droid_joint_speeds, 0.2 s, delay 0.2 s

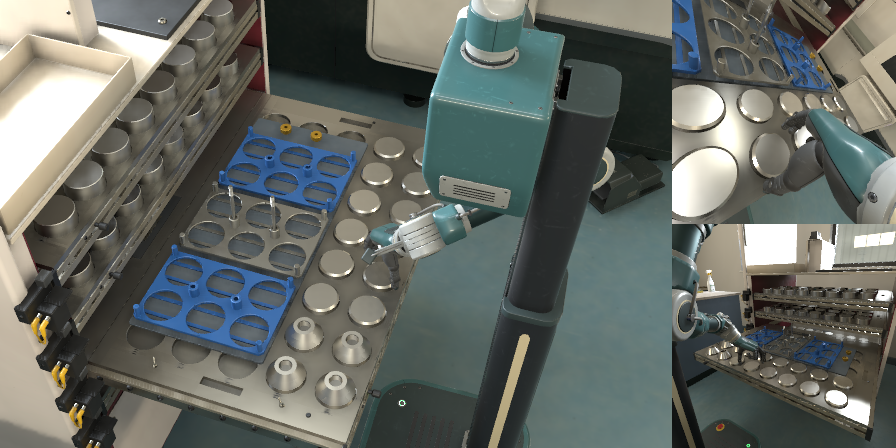R joints -37 11 -30 110 -50 -71 93, 201 -122 44, 0 -1 -100, 68 -73 1, 85, tips 15 -3 124, 24 96 125, 6 97 125, -10 40 66, -22 39 60. Torso joints 814. Base. Camera -23 999 1394, 19 -66 -73, -96 -29 1

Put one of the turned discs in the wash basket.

[0.02, -0.01, 0.00, -0.09, -0.01, 0.05, 0.05, 0.17, 0.000, 0.002, 0.000, 0.000, 0.003, 0.000, 0.000, -0.002, 0.000, 0.000, 0.000, 0.000, -0.001, 0.000, -0.005, 0.000, 0.000, 0.000, 0.00]
